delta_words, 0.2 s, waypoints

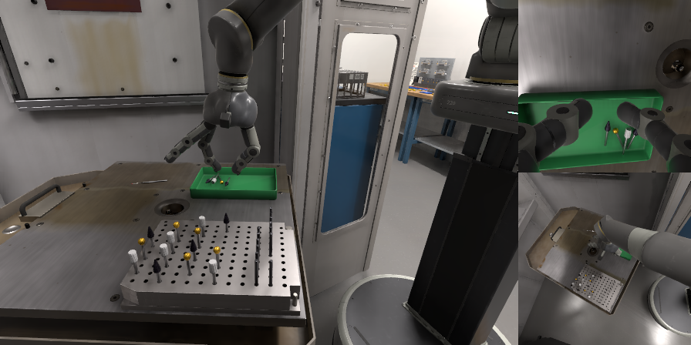R -76 244 588, -12 99 9, -99 -13 6, 23, tips 0 -24 176, 30 124 157, 0 22 178, -30 121 160. Base. Camera 359, 0 41 91, 100 0 0

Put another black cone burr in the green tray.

R right 2 up 4 near 43 tipnear 9 ccw 1 tipright 2 open 1t500500500i500500500m500500500r500505496 B500500500
